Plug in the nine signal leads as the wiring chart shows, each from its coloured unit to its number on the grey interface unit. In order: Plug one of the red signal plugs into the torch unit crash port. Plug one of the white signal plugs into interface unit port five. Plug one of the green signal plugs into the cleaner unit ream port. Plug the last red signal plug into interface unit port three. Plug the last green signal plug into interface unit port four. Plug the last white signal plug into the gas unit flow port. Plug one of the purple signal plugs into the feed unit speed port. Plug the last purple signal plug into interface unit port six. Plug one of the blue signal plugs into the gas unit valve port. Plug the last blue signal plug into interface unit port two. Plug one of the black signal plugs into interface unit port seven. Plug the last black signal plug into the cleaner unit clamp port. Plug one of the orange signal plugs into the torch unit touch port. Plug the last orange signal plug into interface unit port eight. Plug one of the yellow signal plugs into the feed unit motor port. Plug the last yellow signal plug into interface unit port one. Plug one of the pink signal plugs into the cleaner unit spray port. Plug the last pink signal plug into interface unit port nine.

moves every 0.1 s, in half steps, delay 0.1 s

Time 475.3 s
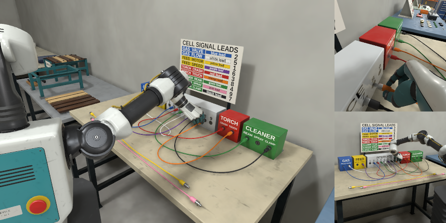C524 R540631512536587534568500427003t516534625i516559626m507545563r490543556l478542551e500556443

hold
hold
R499496497
R501496498
R503496499
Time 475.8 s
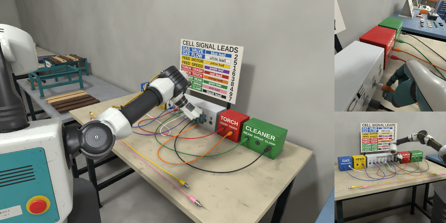C524 R540631512536587534568500427003t516534625i516559626m507545563r490543556l478542551e499556443

R503496499
R503496499
hold
hold
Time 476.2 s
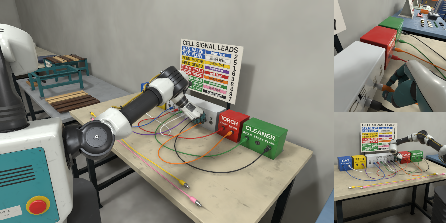C524 R541631512536587534568500427003t516534625i516559626m507545563r490543556l478542551e499557443

hold
R499494502500508500500t502515495i502485494
R498492506502514501500t502516494i502484494
R499492504503508499500t503518493i503483493
R505496498501498498500t504522492i504480491
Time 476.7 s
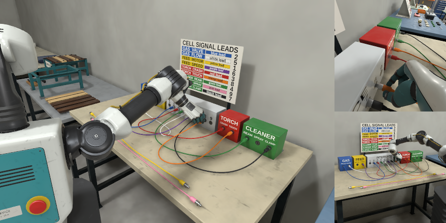C524 R541630513538587532564501423003t516534625i516559625m507545563r490543556l478542551e496557446

R510498495500494500500t504525490i505476489
R512500496t504527489i504473487
R506500500500504500500t505530486i505470484
R501498504500512500500t507533484i507468483
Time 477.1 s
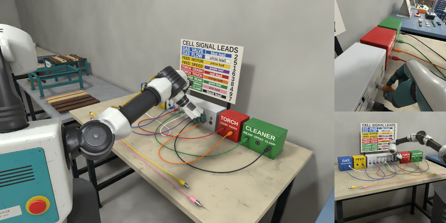C524 R542631513537587533566500425002t514535624i516558625m507545563r490543556l478542551e497558446

R499496508501516498500
R498494510503516499500t508533484
R502492505502506501500
R508492501502496501500
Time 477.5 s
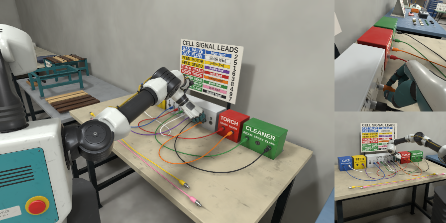C524 R542630514541587529557500418001t514536624i516559625m507545563r490543556l478542551e493560450

hold
hold
R504496501501498498500
hold
